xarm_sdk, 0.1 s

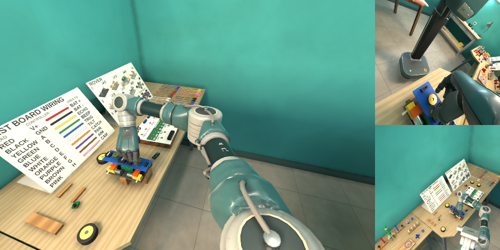R 529 -307 884, 0 0 -100, -71 71 0, 19, tips 15 23 124, 15 70 126, 7 43 70, -10 41 60, -22 40 54. Base. Head -53 37. Camera 106 -75 1381, 48 -64 -60, -80 -60 0
arm.set_servo_cartesian([529.1, -307.3, 884.5, 180.0, 0.1, -134.9])
arm.set_gripper_position(168)
arm.move_thumb(15.1, 22.6, 124.2)
arm.move_index(15.4, 70.0, 125.6)
arm.move_middle(6.8, 43.3, 70.2)
arm.move_ring(-10.4, 41.2, 59.9)
arm.move_little(-22.0, 39.7, 54.4)
base.move(0.0, 0.0, 0.0)
head.move(-53.4, 36.5)

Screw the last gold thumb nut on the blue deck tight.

arm.set_servo_cartesian([529.4, -307.2, 878.5, 179.9, -0.4, -126.2])
arm.set_gripper_position(167)
arm.move_thumb(15.1, 22.9, 124.2)
arm.move_index(15.4, 70.1, 125.5)
arm.move_middle(5.8, 43.7, 73.3)
arm.move_ring(-10.4, 40.5, 64.2)
arm.move_little(-21.4, 39.5, 56.6)
head.move(-53.2, 36.6)
